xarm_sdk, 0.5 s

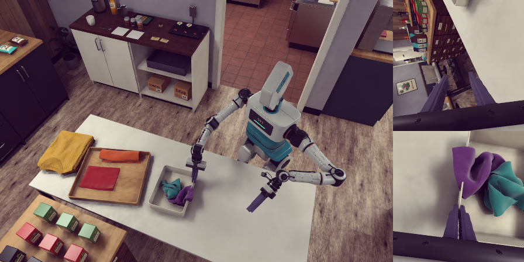R 649 -60 67, 30 22 -93, 59 -81 0, 4. L 569 369 266, 87 2 -50, -50 -1 -87, 51. Base. Camera 1187 698 1721, -38 -51 -77, -80 60 -1
right.set_servo_cartesian([649.3, -59.7, 66.9, 179.9, -21.9, 36.4])
right.set_gripper_position(25)
left.set_servo_cartesian([569.0, 368.8, 265.8, -119.9, 0.1, -88.6])
left.set_gripper_position(340)
base.move(0.0, 0.0, 0.0)

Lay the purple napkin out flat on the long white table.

right.set_servo_cartesian([648.9, -0.4, 66.9, 179.9, -21.9, 32.9])
right.set_gripper_position(2)
left.set_servo_cartesian([569.1, 368.9, 265.7, -119.9, 0.1, -88.6])
